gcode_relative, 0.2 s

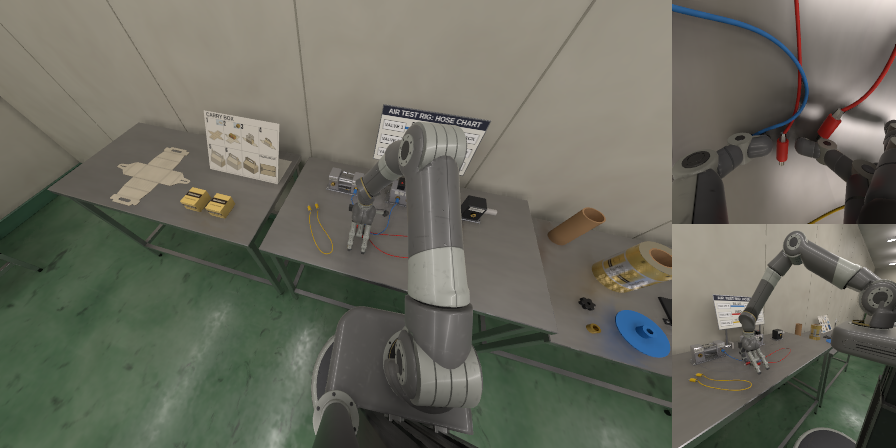R 594 165 4, 0 0 -100, -100 5 0, 26, tips 0 -26 158, 30 125 157, 0 23 160, -30 125 157. Base. Camera 10 170 889, 55 11 -83, 19 -98 0

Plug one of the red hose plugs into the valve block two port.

G91 G1 X0.0 Y0.0 Z0.0 A0.0 B0.0 C0.0 S27.5
